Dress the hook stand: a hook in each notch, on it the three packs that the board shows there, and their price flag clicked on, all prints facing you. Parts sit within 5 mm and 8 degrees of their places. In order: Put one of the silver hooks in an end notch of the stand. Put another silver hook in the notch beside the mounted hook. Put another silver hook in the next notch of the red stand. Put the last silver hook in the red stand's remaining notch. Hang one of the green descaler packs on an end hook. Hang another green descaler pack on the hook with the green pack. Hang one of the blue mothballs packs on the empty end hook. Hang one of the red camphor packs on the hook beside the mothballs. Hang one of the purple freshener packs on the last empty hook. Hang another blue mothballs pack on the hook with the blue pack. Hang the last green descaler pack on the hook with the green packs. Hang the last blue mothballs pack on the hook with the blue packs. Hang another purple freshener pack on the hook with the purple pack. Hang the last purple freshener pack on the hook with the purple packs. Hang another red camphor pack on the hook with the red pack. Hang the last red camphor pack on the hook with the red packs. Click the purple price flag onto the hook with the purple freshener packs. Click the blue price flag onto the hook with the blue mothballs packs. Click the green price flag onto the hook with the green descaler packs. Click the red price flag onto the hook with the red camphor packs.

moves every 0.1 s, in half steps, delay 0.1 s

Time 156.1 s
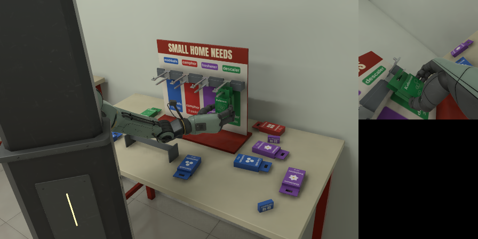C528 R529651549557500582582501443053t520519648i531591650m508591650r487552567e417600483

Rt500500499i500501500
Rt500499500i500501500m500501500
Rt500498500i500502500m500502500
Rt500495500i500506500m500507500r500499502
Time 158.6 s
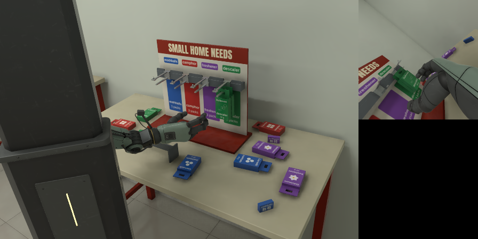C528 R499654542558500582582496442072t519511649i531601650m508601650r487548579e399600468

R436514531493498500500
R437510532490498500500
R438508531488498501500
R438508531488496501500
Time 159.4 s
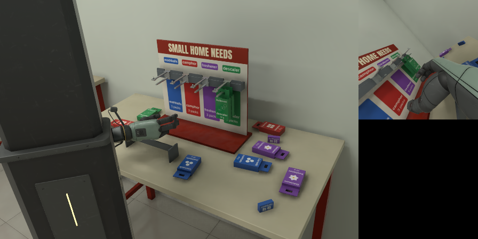C528 R470659554557515581582489444072t519510649i531601650m508601650r487548579e404600462

R432504526484498509500
R429506525484498512500
R426506525484498515500
R425504523482500516500
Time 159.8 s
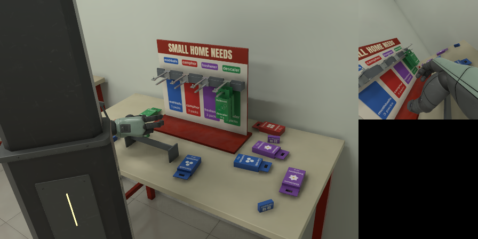C528 R454661559555529578583490445072t519510649i531601650m508601650r487548579e408600463

R430504520482500519500
R433502517480500523500
R435504513478502524500
R438506514478504524500
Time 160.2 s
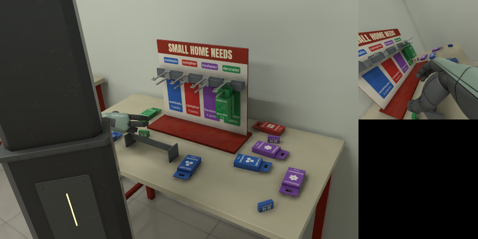C528 R438663563550549572584494445072t519510649i531601650m508601650r487548579e410600465

R441504514478504524500
R445502516478502524500
R449502515477502522500
R452502513477504522500
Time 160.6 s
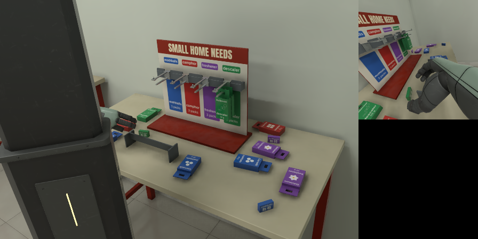C528 R425665565542568560583500444072t519510649i531601650m508601650r487548579e409601471

R456502511477504522500
R460506510476504521500
R463510508476502521500
R463510508476502521500
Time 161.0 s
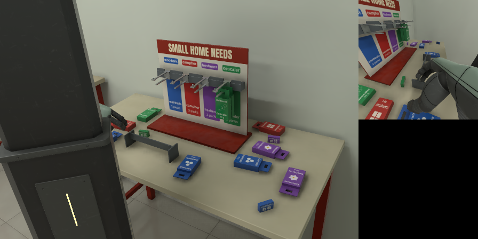C528 R415667566531584545581502441072t519510649i531601650m508601650r487548579e405601478

R466510508474502519500
R464512509474502519500
R467512510474502519500
R470512510473500518500
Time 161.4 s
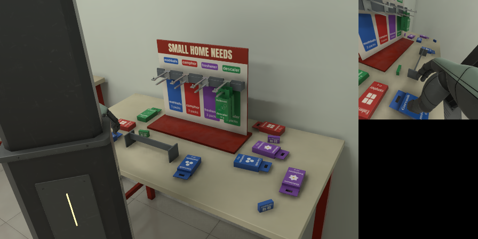C528 R406670567518594528579503439072t519510649i531601650m508601650r487548579e402600487

R472514509475500516500
R476516508478500514500
R485524504484500509500
R493528498
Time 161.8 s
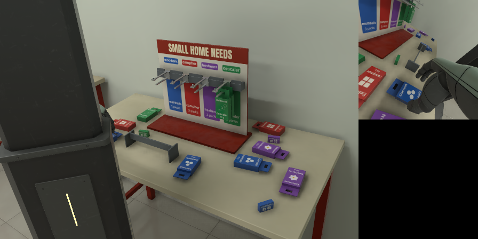C528 R400674568507599511579501439072t519510649i531601650m508601650r487548579e398598498

R498518497498500501500
hold
hold
hold
hold
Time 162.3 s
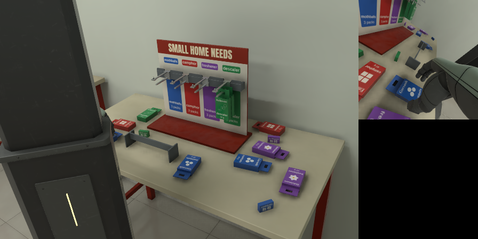C528 R400677567506599509579500439072t519510649i531601650m508601650r487548579e397597500

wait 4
R501504502
R502508503
R502510503
R501512502
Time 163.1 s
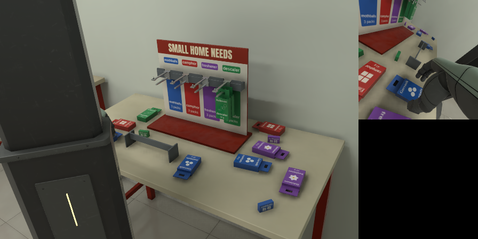C528 R400679567507599509579500439072t519510649i531601650m508601650r487548579e397597500

R500512500
R500510500
R501510502
R503510500
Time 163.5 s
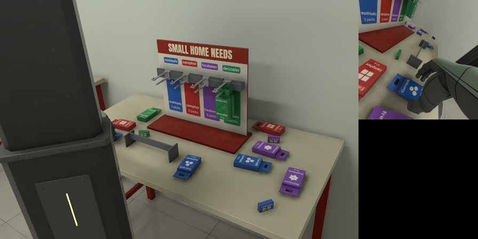C528 R400681568507599509579500439072t519510649i531601650m508601650r487548579e397597501

R503510500
R500512500
R500512500
R500510500
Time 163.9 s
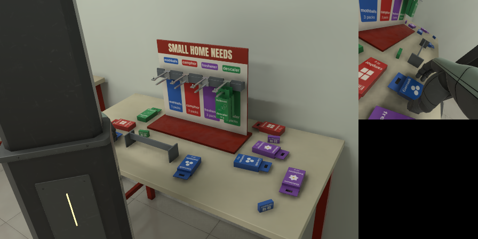C528 R400684568507599509579500439072t519510649i531601650m508601650r487548579e397597502

R502510499
R500512500
R500512503
R498510501
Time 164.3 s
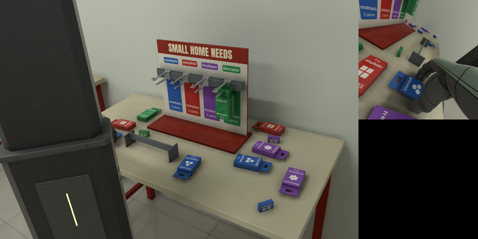C528 R401686568507599509579500439072t519510649i531601650m508601650r487548579e396596503

R500504500498500501500
hold
R500500500500500500500
hold
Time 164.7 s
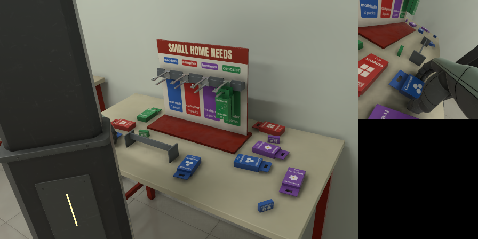C528 R401687568506599508579500439072t519510649i531601650m508602650r487548579e396596505

Rt500503500i500497500m500497500
Rt500504500i500495500m500495500
Rt500504500i500495500m500495500
Rt500504500i500495500m500495500
Rt500504500i500495500m500495500
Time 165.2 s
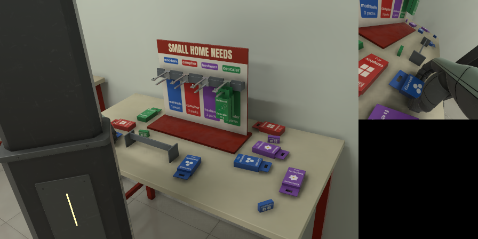C528 R401687568506599508579500439064t520514649i531597650m508597650r487548579e396596505

Rt500504500i500495500m500495500
Rt500504500i500495500m500495500
Rt500499500i500499500m500495500
Rt500505499i500498499m500498499
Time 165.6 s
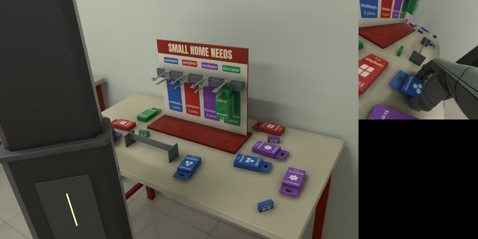C528 R401687568506599508579500439055t520517649i531591650m508591650r487548579e396596504

Rt500512499i499496500m500497499r500500497
Rt501517498i499493499m500495498r500500496
R500500500
Rt501516498i500490499m500491499r500500497
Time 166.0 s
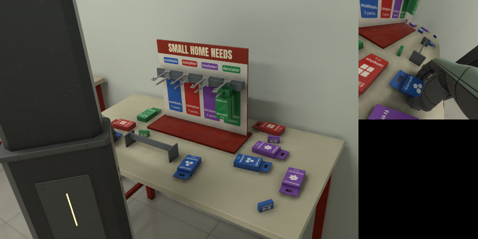C528 R400687568506599508579500439053t520519649i530591650m508591650r487548576e396596504

Rr500500497
Ri499491499r500500497
Rm500492498r500501497
hold
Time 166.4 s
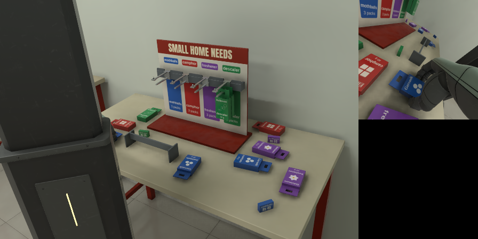C528 R401687568506599508579500439052t519519649i531590650m508590650r487548572e396596504

Rr500501497
R500494500
R500478500r500501498
R503462500502500499500
R507454500506500495500r500502499
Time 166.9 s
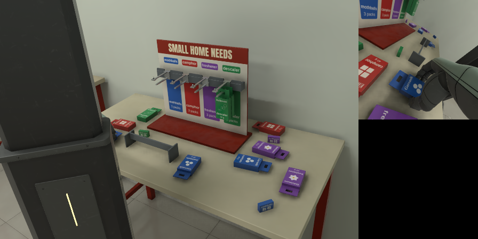C528 R401685568506599508579500439052t520519649i531590650m508590650r487550569e397596503

R512456499511500492500
R516464501516502488500
R518474501519504486500
R520480500521504482500
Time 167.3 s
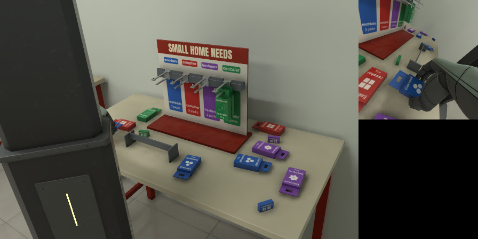C528 R403676568512598516579501438052t520519649i531590650m508590650r487552568e398598497

R523484500524502479500
R524486499526502481500
R526486498526502481500
R526486498524502479500
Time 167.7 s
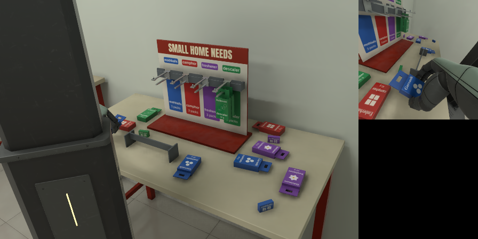C528 R409671569526591533578501437052t520519649i531590650m508590650r487552568e400600490

R527486500523502480500
R528486501523502480500
R528486501524502479500
R530484500524502479500
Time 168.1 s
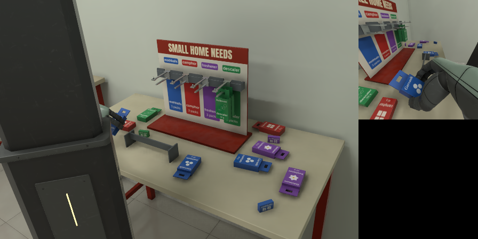C528 R416668570539579548577500436052t520519649i531590650m508590650r487552568e402600485

R530484500524500479500
R528486501526500481500
R528486504526500481500
R530488503523500480500
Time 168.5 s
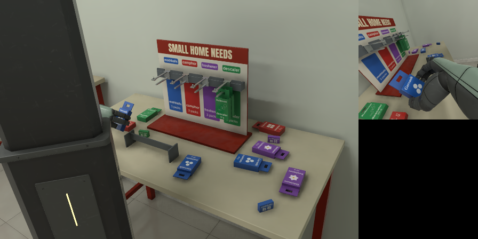C528 R423663571551561561576501435052t519519649i531590650m508590650r487552568e403601482

R533488500522500479500
R537488502524498479500
R540486503524498479500
R543484500524498479500
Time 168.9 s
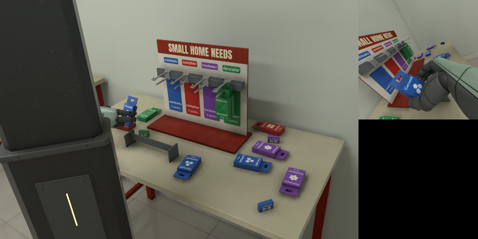C528 R431660572558540571577500436052t519519649i531590650m508590650r487552568e404601481

R546484501524498479500
R547484500523498480500
R547484500524496482500
R547486500524496482500
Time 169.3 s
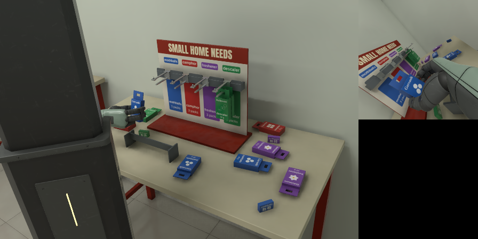C528 R441655573561517577578500438052t519519649i531590650m508590650r487552568e405601481

R550486503525496484500
R553486511524494485500
R549490516517494490500
R538494521509498496500t502517498
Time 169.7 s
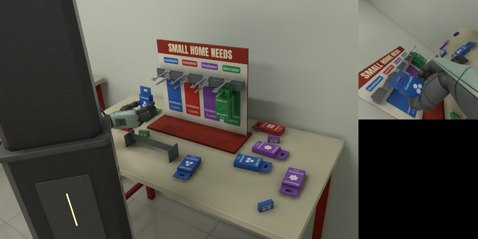C528 R452651574558495581581500442052t519519649i531590650m508590650r487552568e405600484

R524496519
R510498510502502499500
R502498503
hold
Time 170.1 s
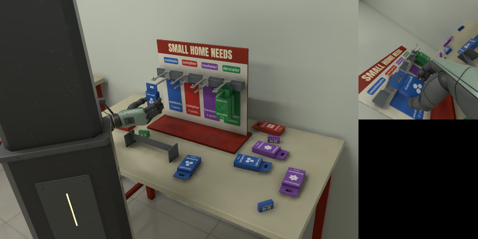C528 R458650577557489581582501443052t520519649i531590650m508590650r487552568e405600488

hold
hold
hold
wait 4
R505500504
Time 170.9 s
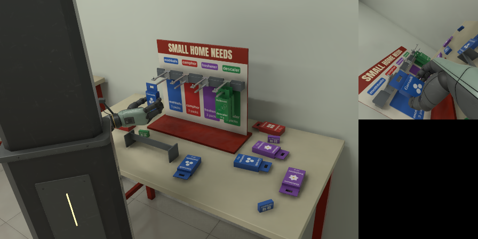C528 R458650577557489581582501442052t520519649i531590650m508590650r487552568e405600489

R508498507
R507498510
R507498510501498502500
R506498508
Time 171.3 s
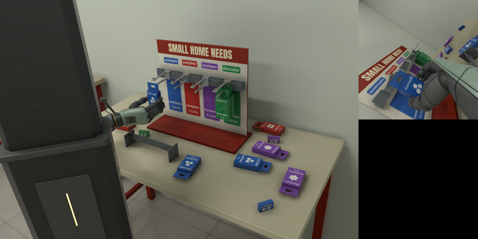C528 R459650579557489581582501443052t520519649i531590650m508590650r487552568e406600490

R506500508
R504500509
R504500509
R506502508
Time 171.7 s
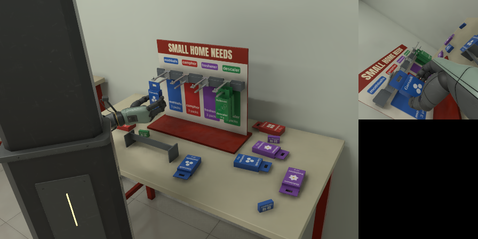C528 R460650581557489582582502443052t520519649i531590650m508590650r487552568e406600491

R508502507
R509500508
R507500510
R507500510
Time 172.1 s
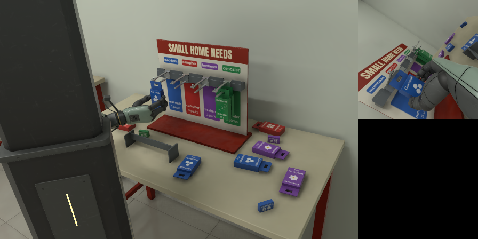C528 R462650583557489582582502443052t520519649i531590650m508590650r487552568e406599494

R506500508
R506498508
R507498510
R507498510
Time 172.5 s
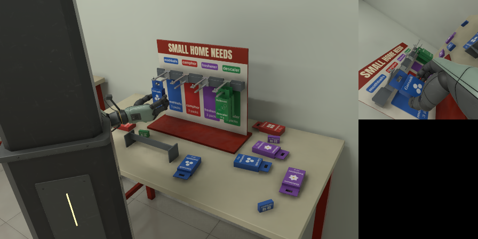C528 R464650585557489582582502443052t520519649i531590650m508590650r487552568e406599496

R507500510
R506500508
R506500508
R506500508
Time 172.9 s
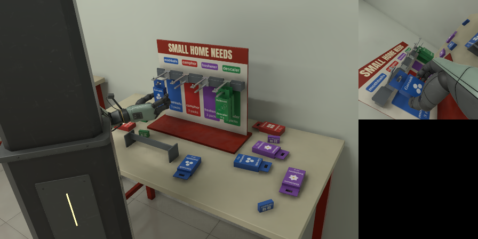C528 R465650587557489582582502443052t520519649i531590650m508590650r487552568e407598499

R506498511
R507500510
R507500510
R507500510
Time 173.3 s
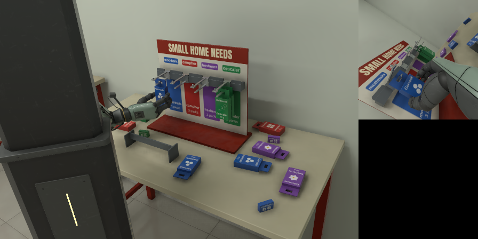C528 R467650589557489582582502443052t520519649i531590650m508590650r487552568e407597502

R507500510
R506500508
R506498508
R506498508
